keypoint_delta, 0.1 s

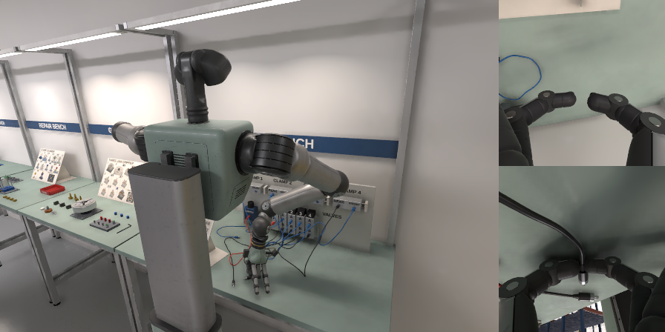R -30 793 932, -22 96 -14, 38 -5 -92, 3, tips 0 -11 128, 23 103 129, 0 9 130, -23 103 129. L -341 596 1377, 5 100 5, -66 0 75, 11, tips 0 15 128, 23 -103 129, 0 -14 130, -23 -103 129. Base. Camera 793, -2 31 95, 100 5 0

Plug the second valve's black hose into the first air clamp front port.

R501504499501499494498500502t500507496i500496504m500486491r500494505 L500500500503499497497499503t500500500i500500500m500500500r500500500 B500500500
